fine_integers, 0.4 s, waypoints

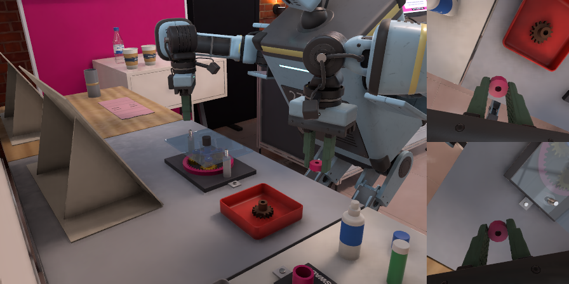R 460 -151 96, 0 1 -100, 58 82 1, 26. L 415 292 100, 0 -1 -100, 27 -96 1, 25. Base. Camera 912 724 413, -48 -79 -38, -84 54 -4
45962,-15063,9591,9491,29941,139,2650,41498,29206,10026,31069,4224,48,2492,0,0,0

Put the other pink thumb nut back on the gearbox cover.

47771,-11447,11451,-2086,31365,22,1396,44535,21284,11714,30237,8546,27,1318,35,68,0
